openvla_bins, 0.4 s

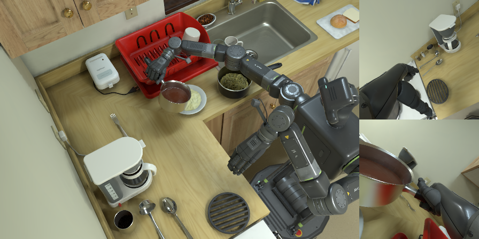R -131 -178 1711, -40 80 44, -43 27 -86, 0, tips 54 100 78, 22 32 67, 5 36 70, -11 35 65, -28 39 63. L 228 135 1208, 6 53 85, 86 -46 22, 96, tips 15 12 123, 21 -106 124, 4 -106 125, -13 -107 122, -28 -104 102. Camera 1485, -6 -52 -85

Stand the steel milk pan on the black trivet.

126 125 129 127 127 129 0 128 128 128 128 128 128 128 128 128 128 128 128 128 128 128 128 128 128 128 128 128 255 128 128 128 128 128 128 128 128 128 128 128 128 128 128 128
